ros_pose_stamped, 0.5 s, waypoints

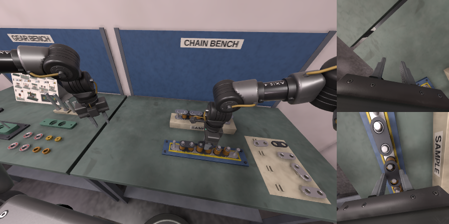R 478 -100 83, 0 0 -100, 100 3 0, 36. L 431 404 171, 0 0 -100, 68 -73 0, 39. Base. Camera 133 17 562, 74 15 -66, 20 -98 0
right_pose: {position: {x: 0.4783, y: -0.1005, z: 0.0828}, orientation: {x: 0.696, y: 0.718, z: -0.001, w: 0.003}}
right_gripper: {position: 0.0356}
left_pose: {position: {x: 0.4305, y: 0.4044, z: 0.1713}, orientation: {x: 0.931, y: 0.365, z: 0.001, w: 0.000}}
left_gripper: {position: 0.0391}
base: {forward: 0.0000, left: 0.0000, turn_left: 0.000}

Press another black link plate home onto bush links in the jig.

right_pose: {position: {x: 0.4780, y: -0.1005, z: 0.0774}, orientation: {x: 0.696, y: 0.718, z: 0.000, w: 0.003}}
right_gripper: {position: 0.0000}
